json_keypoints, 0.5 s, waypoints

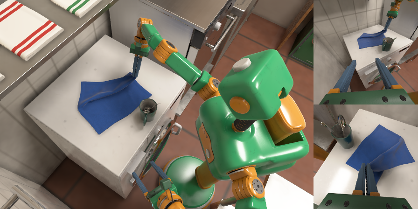R 317 -418 956, 26 49 -83, 88 -47 0, 3. L 366 48 1055, 30 -79 -53, -94 -35 -1, 60. Camera 424 212 1837, -17 -45 -88, -97 21 8
{"right": {"points": [285.6, -477.5, 1055.2, 307.4, -413.2, 955.6, 327.3, -423.8, 955.7]}, "left": {"points": [329.9, 143.3, 1118.0, 328.3, 34.1, 1054.3, 403.0, 61.8, 1054.8]}}

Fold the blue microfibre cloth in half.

{"right": {"points": [284.9, -456.7, 1029.1, 289.9, -395.9, 925.2, 309.2, -401.1, 925.0]}, "left": {"points": [329.6, 143.4, 1117.8, 328.0, 34.1, 1054.4, 402.8, 61.8, 1054.8]}}
